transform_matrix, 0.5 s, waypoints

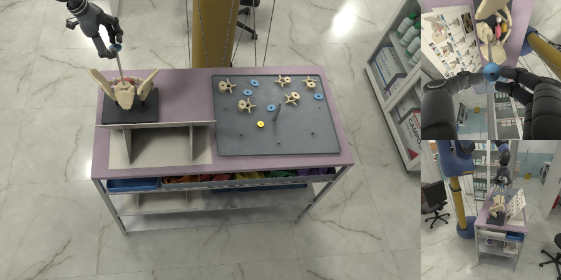R 183 -825 1273, 23 36 -90, -72 69 9, 23, tips 0 -24 159, 15 25 161, -15 19 158. Base. Camera 1012 -1221 2159, -34 38 -86, 67 74 6
matrix: -0.654 -0.719 0.235 0.183 -0.630 0.690 0.358 -0.825 -0.419 0.086 -0.904 1.273; gripper: 0.023; thumb: 0.000 -0.024 0.159; index: 0.015 0.025 0.161; middle: -0.015 0.019 0.158
base: 0.000 0.000 0.000

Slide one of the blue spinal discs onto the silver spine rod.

matrix: -0.665 -0.716 0.211 0.185 -0.640 0.692 0.335 -0.824 -0.386 0.088 -0.918 1.249; gripper: 0.008; thumb: 0.000 -0.019 0.157; index: 0.015 0.018 0.158
